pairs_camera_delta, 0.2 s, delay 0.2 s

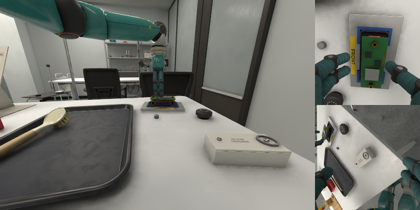R 369 -72 111, -47 60 64, 56 77 -31, 109, tips 0 -64 145, 12 63 146, -12 62 147. L 7 -63 515, 3 97 25, 5 -26 97, 55, tips 0 37 146, 12 -35 146, -12 -35 146. Base. Head 22 17. Camera 923, 0 -96 -29

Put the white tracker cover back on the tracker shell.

R: position x=+0 y=+0 z=+0 grip=+1 thumb thumb_x=+0 thumb_y=+0 thumb_z=+0 index index_x=+0 index_y=+0 index_z=+0 middle middle_x=+0 middle_y=-1 middle_z=+0 | L: position x=+30 y=+0 z=-62 rotation rx=+2.0 ry=-0.3 rz=+1.2 grip=+5 thumb thumb_x=+0 thumb_y=+3 thumb_z=-1 index index_x=+0 index_y=-3 index_z=+0 middle middle_x=+0 middle_y=-3 middle_z=+0 | base forward=+0 left=+0 turn_left=+0.0 | head pan=+0.2 tilt=-0.1
